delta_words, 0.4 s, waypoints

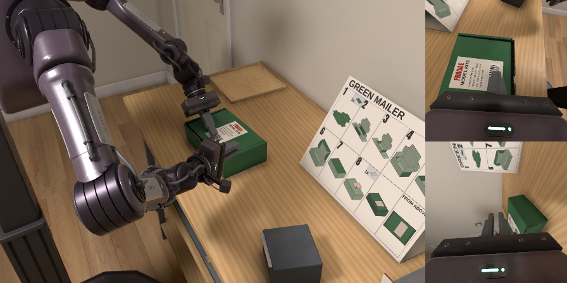R 13 699 916, 62 19 76, -18 98 -10, 10. L -47 773 1104, 36 71 -61, -86 0 -51, 0. Base. Camera 860, -4 59 81, 100 6 0

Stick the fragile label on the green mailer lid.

R right 0 tipright 1 open 61 L left 20 up 47 away 30 tipaway 0 open 40 B500500501
